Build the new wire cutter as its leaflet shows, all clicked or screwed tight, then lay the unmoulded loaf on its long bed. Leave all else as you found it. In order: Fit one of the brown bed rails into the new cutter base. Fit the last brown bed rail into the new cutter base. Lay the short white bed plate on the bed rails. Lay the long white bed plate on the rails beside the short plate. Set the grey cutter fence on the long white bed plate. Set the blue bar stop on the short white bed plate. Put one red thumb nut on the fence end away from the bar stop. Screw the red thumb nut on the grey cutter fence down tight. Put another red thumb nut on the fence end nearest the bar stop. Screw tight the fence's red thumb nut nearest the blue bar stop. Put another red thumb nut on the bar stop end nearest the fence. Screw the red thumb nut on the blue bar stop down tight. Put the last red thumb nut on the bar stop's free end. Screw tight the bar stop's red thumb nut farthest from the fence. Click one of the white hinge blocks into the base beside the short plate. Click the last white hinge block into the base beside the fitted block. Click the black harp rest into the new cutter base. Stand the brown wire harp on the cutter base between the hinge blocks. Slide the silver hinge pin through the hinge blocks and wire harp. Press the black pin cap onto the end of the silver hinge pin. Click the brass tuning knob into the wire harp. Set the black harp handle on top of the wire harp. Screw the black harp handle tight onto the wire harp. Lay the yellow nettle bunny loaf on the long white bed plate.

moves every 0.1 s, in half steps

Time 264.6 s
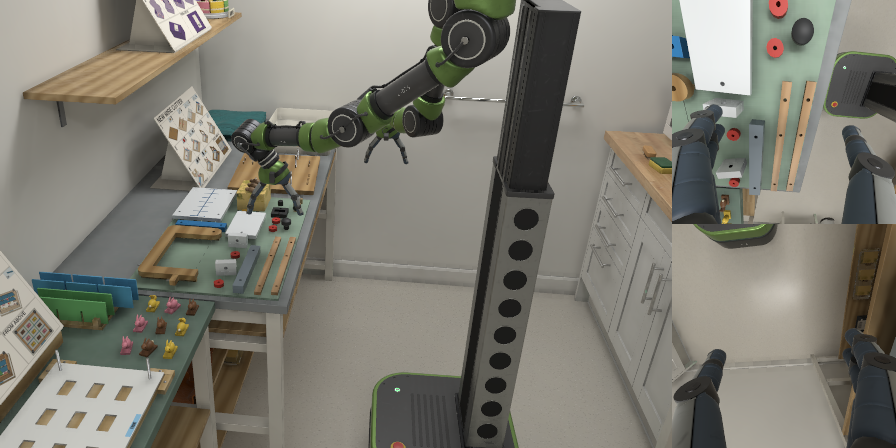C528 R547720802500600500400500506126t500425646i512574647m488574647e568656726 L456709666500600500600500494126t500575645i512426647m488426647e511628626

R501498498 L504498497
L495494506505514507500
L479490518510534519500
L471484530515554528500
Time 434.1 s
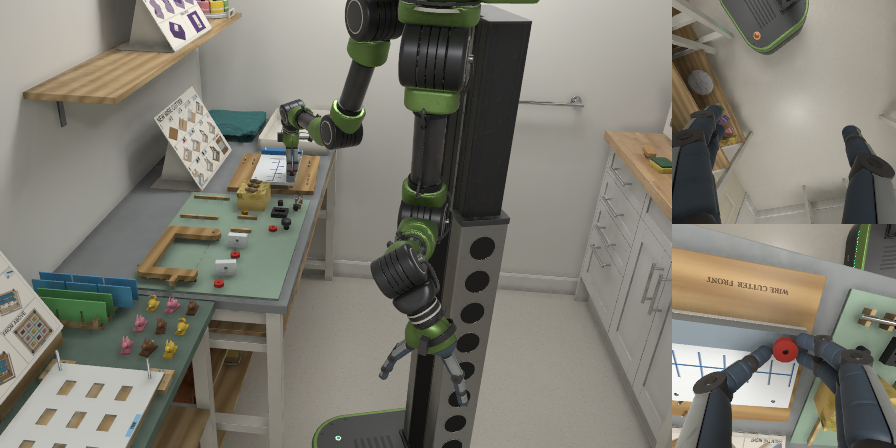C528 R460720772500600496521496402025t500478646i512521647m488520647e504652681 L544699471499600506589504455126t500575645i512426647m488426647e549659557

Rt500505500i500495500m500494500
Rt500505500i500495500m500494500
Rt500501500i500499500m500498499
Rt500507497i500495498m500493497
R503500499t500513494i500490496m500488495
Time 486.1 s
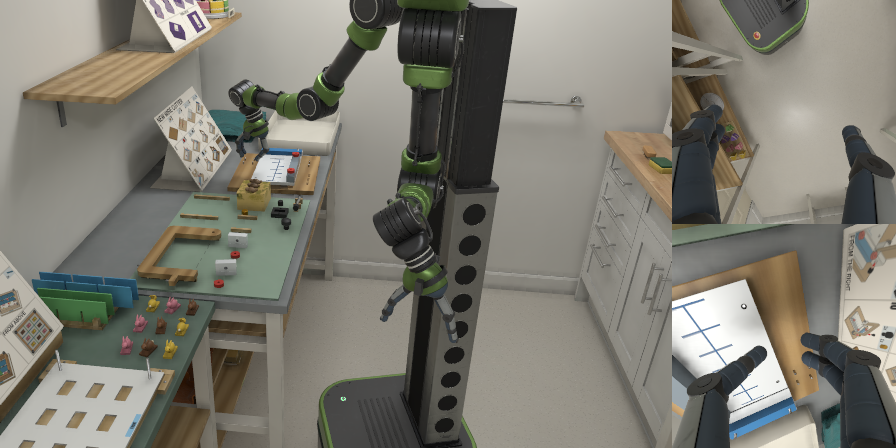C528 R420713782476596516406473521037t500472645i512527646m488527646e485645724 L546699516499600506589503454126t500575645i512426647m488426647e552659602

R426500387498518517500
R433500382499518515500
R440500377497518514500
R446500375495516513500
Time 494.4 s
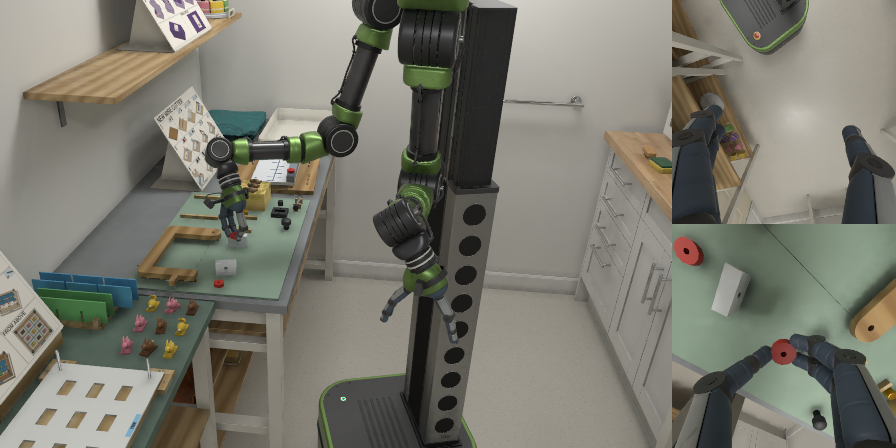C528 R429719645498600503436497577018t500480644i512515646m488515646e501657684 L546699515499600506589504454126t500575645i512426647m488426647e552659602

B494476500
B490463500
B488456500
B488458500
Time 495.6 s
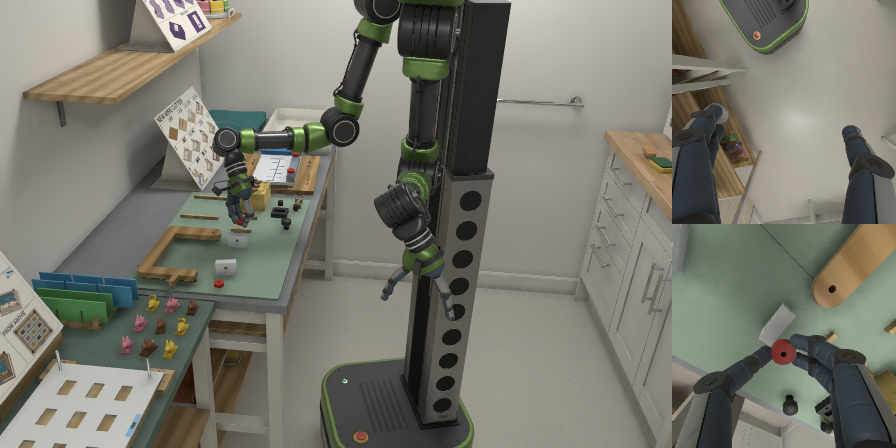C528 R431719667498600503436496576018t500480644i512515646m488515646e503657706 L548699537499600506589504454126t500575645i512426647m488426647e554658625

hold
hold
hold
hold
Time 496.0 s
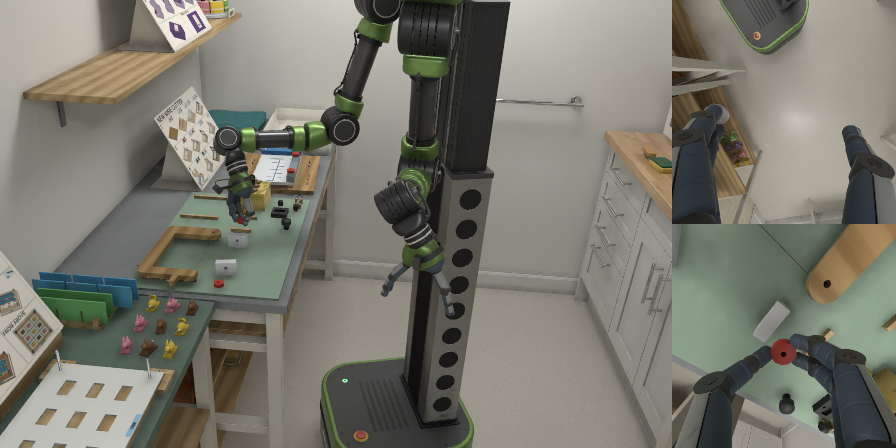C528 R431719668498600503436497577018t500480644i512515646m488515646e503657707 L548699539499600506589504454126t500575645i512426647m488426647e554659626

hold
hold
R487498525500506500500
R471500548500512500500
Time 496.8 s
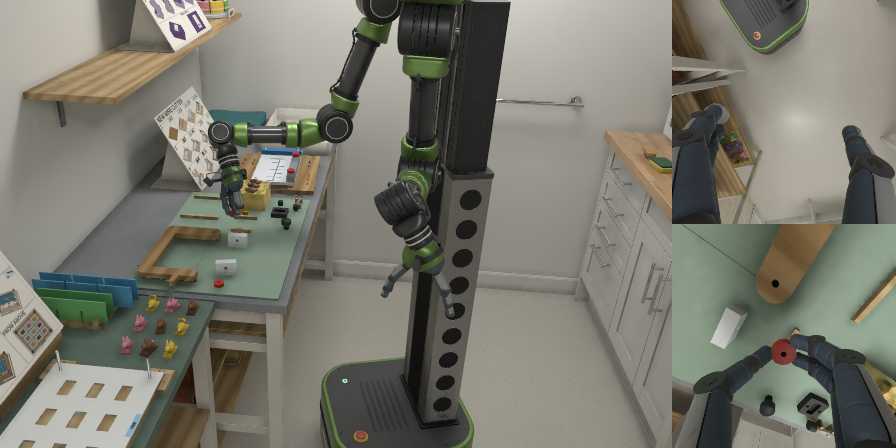C528 R422719683499600503446497584018t500480644i512515646m488515646e498656710 L548699538499600506589504454126t500575645i512426647m488426647e554659625

R449498624501528503500
R454498627501528503500
R462498629502528501500
R468498632502528501500
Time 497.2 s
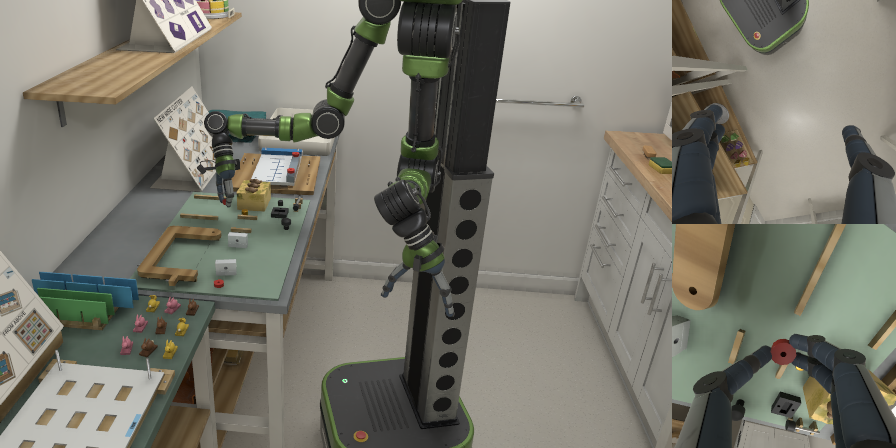C528 R414719704499600503461497592018t500480644i512514646m488514646e493654716 L548699539499600506589504454126t500575645i512426647m488426647e554659625

R474498633502528501500
R480498634502528501500
R487496633500526500500
R494496634500526500500
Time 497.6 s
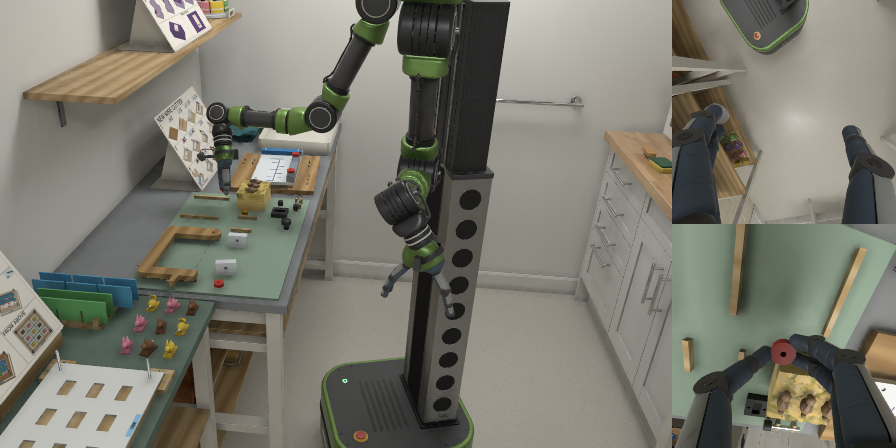C528 R410719726499600503476497597018t500480644i512514646m488514646e490652723 L548699539499600506589504454126t500575645i512426647m488426647e554659625

R502496634500526500500
R509496635502526501500
R516496634502526501500
R520496634502526501500
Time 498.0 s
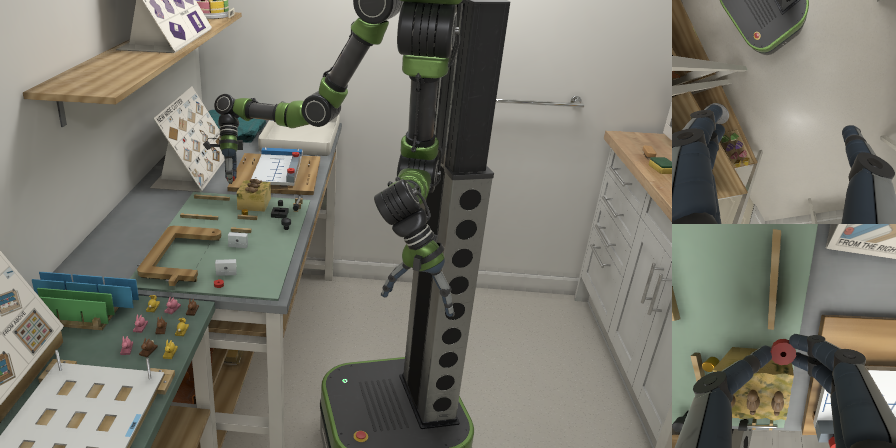C528 R411719749500600503491497600018t500480644i512514646m488514646e488650732 L548699539499600506589504454126t500575645i512426647m488426647e554659625

R528496632502526501500
R534494630500526500500
R539494629500526500500
R545494627500526500500
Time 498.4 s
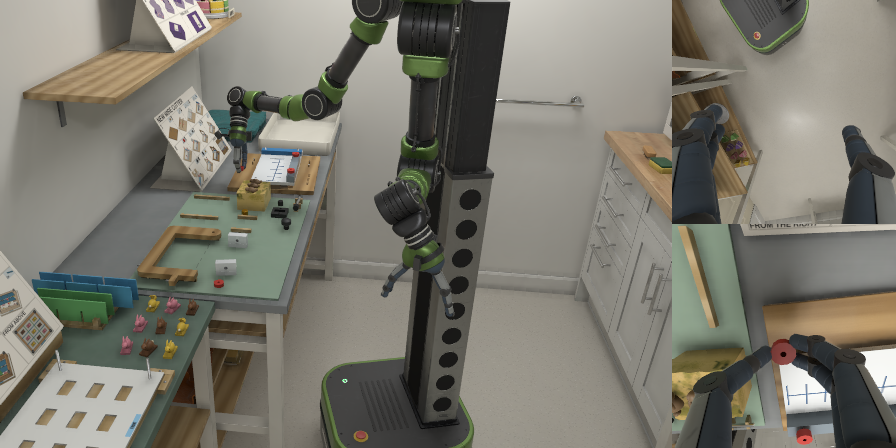C528 R416718771500600502506498600018t500480644i512514646m488514646e488648741 L548699539499600506589504454126t500575645i512426647m488426647e554659625

R551494623503524499500
R559492621503524499500
R564492619502524501500
R570492617500526500500
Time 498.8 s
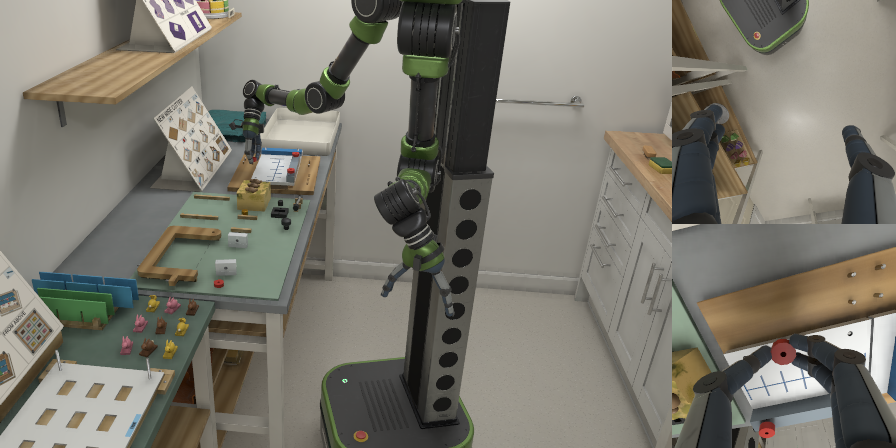C528 R425717792500600503521497598018t500480644i512514646m488514646e490646750 L548699539499600506589504454126t500575645i512426647m488426647e554659625

R574492613500526500500
R579492609500524500500
R583492604500524500500
R590492601500524500500
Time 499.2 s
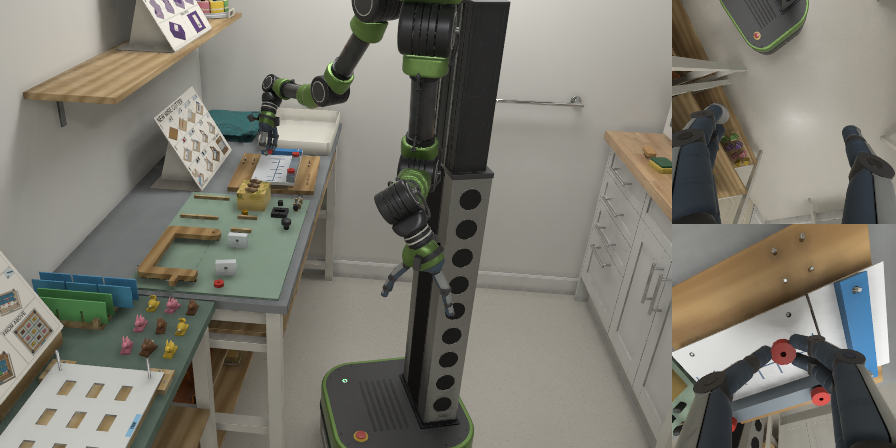C528 R438717811500600502535498594018t500480644i512514646m488514646e495643759 L548699539499600506589504454126t500575645i512426647m488426647e554659625

R594492596501524498500
R597492591503524499500
R590492578502522501500
R579492566502518501500
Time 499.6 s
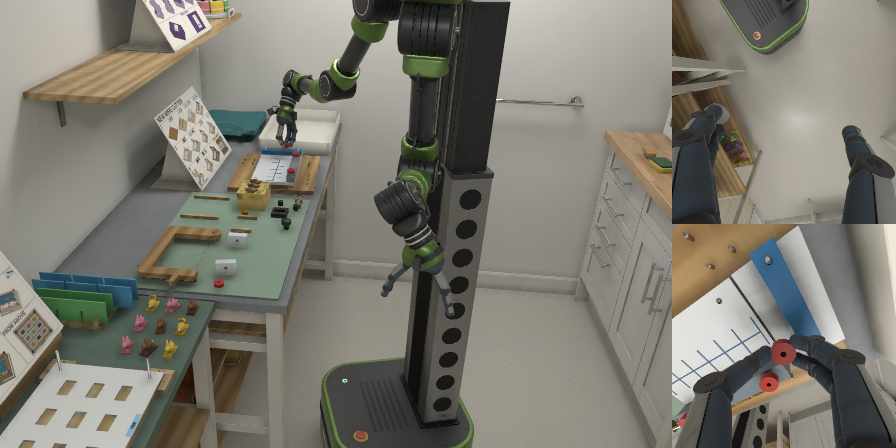C528 R453716827501600502547498588018t500480644i512514646m488514646e501641766 L548699539499600506589504454126t500575645i512426647m488426647e554659625

R561494547500514500500
R544494532
hold
R512496506500502500500
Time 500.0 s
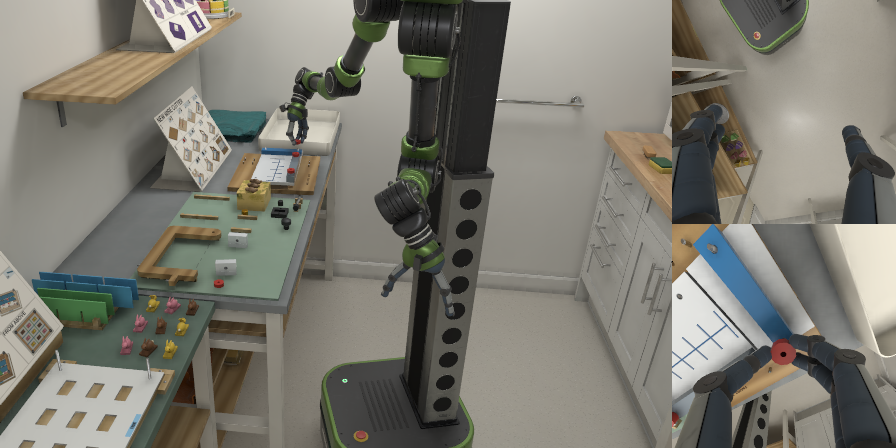C528 R462715833501600502553498585018t500480644i512514646m488514646e504639770 L548699539499600506589504454126t500575645i512426647m488426647e554659625

hold
hold
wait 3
R502498496
hold
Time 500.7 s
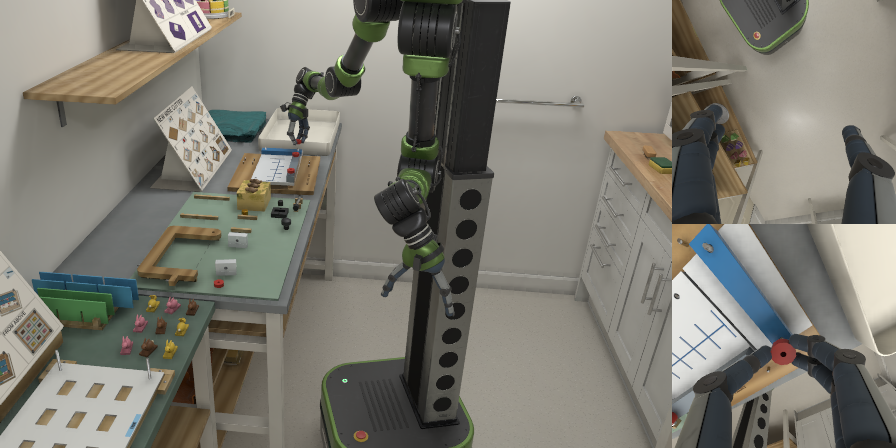C528 R462715833501600502553498585018t500480644i512514646m488514646e504639770 L548699539499600506589504454126t500575645i512426647m488426647e554659625

R501498494
hold
hold
hold
hold
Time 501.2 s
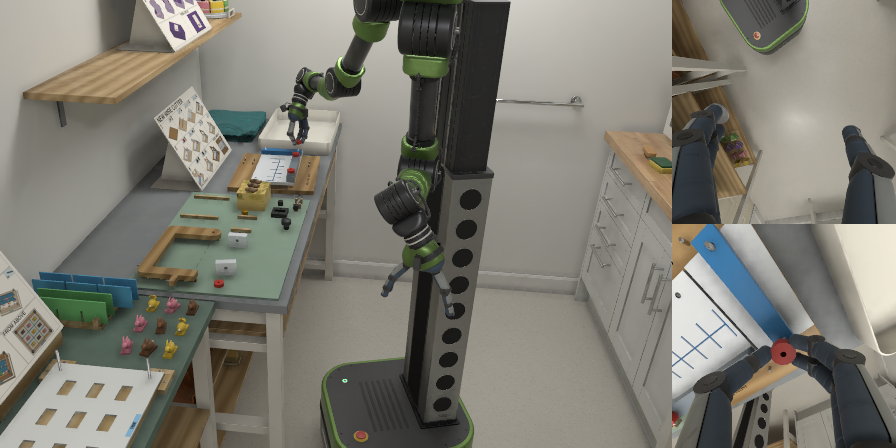C528 R462715833501600502553498585018t500480644i512514646m488514646e504640769 L548699539499600506589504454126t500575645i512426647m488426647e554659625

R503510499502500501500
R504522500
R505526498503500499500
R505522498
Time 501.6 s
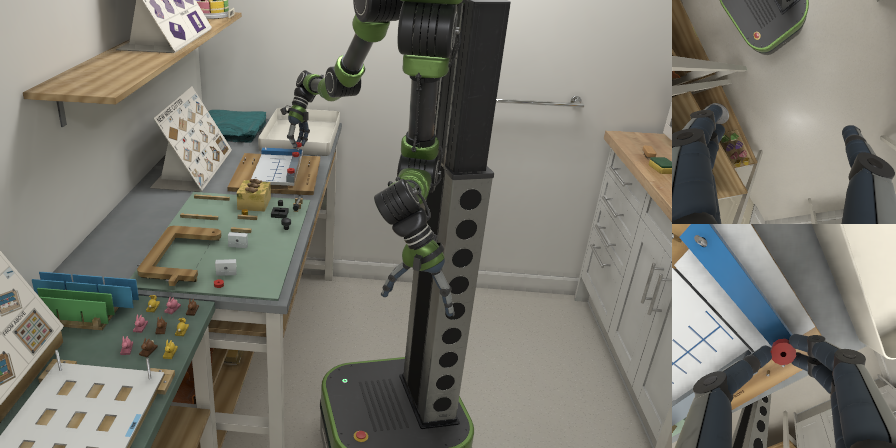C528 R462718833501600503553497585018t500480644i512514646m488514646e504639770 L548699539499600506589504454126t500575645i512426647m488426647e554659625

R504518497
R503514499502500501500
hold
R504506497
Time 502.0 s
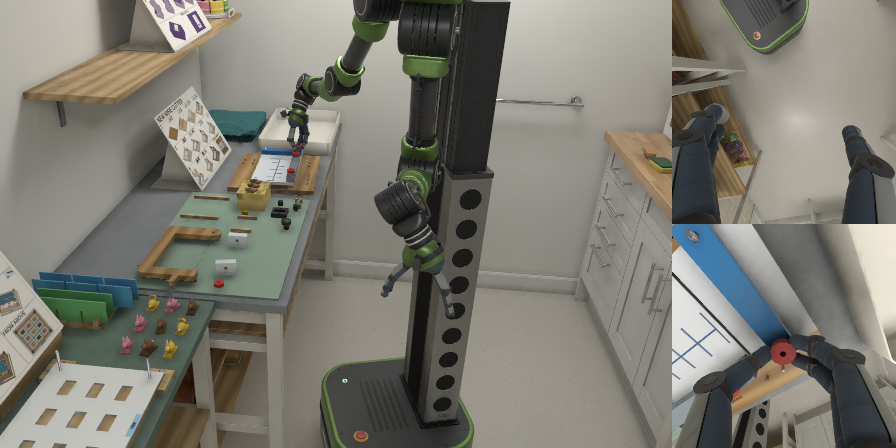C528 R462721833501600503553497585017t500479644i512514646m488514646e504639770 L548699539499600506589504454126t500575645i512426647m488426647e554659625

hold
hold
R503500499500542500500t500514496i500489496m500489496
R503500499500582500500t500515495i500488495
R504500497500612500500m500488496
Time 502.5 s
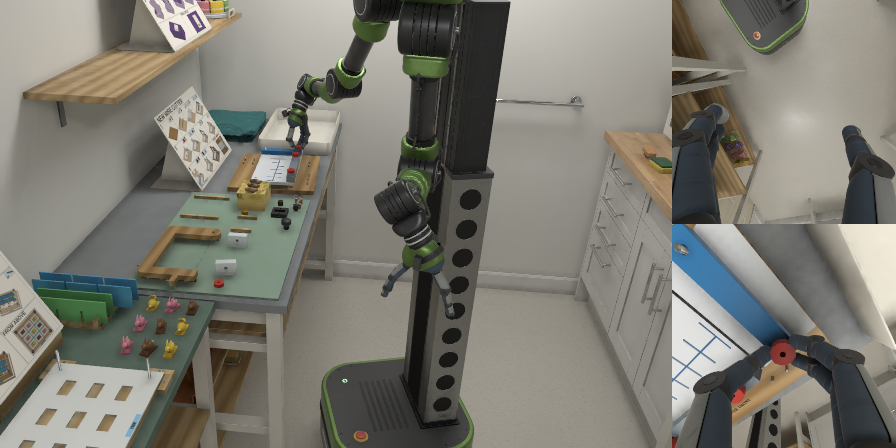C528 R462721833502600503568496573017t500479645i512513646m488513646e506641767 L548699539499600506589504454126t500575645i512426647m488426647e554659625

R504500497501624503500i500489496
R504500497501628503500
R504500497501628503500
R504502497501628503500
